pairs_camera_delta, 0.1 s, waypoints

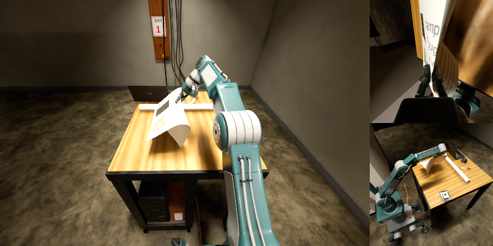R -33 -104 684, -60 68 42, 78 41 46, 2. Base. Head -1 39. Camera 579, 0 -78 -63

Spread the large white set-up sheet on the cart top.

position x=-1 y=+5 z=+4 rotation rx=-1.1 ry=-6.3 rz=+7.0 grip=+3 | base forward=+0 left=+0 turn_left=+0.0 | head pan=-0.2 tilt=+0.0
